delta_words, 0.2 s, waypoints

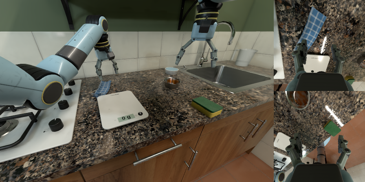R 228 119 431, 0 100 0, 91 0 -41, 104. L -150 203 548, 4 98 18, 85 -12 50, 74. Head 24 29. Camera 289, 0 48 88, 100 0 0

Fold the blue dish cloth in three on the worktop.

R left 1 L left 15 down 12 away 5 tipnear 3 cw 8 tipleft 1 close 36
